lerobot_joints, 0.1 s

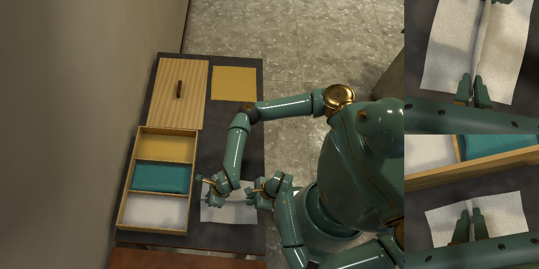R joints 88 19 -80 85 91 -110 116, 613 -87 817, 30 -9 -95, -29 -96 0, 10. L joints 77 9 -79 111 87 -123 118, 459 -42 818, 37 -11 -92, -29 -96 0, 10. Torso joints 212. Base. Camera 725 286 1958, -12 -50 -86, -97 23 0
{"right_j1.pos": 87.6, "right_j2.pos": 18.9, "right_j3.pos": -80.0, "right_j4.pos": 85.0, "right_j5.pos": 91.4, "right_j6.pos": -109.7, "right_j7.pos": 116.1, "right_grip.pos": 9, "left_j1.pos": 76.7, "left_j2.pos": 9.3, "left_j3.pos": -79.3, "left_j4.pos": 111.1, "left_j5.pos": 86.7, "left_j6.pos": -123.3, "left_j7.pos": 117.7, "left_grip.pos": 9, "t1.pos": 211.9, "forward.pos": 0.0, "left.pos": 0.0, "turn_left.pos": 0.0}

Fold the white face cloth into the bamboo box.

{"right_j1.pos": 87.4, "right_j2.pos": 18.9, "right_j3.pos": -80.1, "right_j4.pos": 84.8, "right_j5.pos": 91.0, "right_j6.pos": -109.4, "right_j7.pos": 115.8, "right_grip.pos": 6, "left_j1.pos": 76.5, "left_j2.pos": 9.3, "left_j3.pos": -79.3, "left_j4.pos": 111.0, "left_j5.pos": 86.4, "left_j6.pos": -123.1, "left_j7.pos": 117.4, "left_grip.pos": 7, "t1.pos": 211.6, "forward.pos": 0.0, "left.pos": 0.0, "turn_left.pos": 0.0}
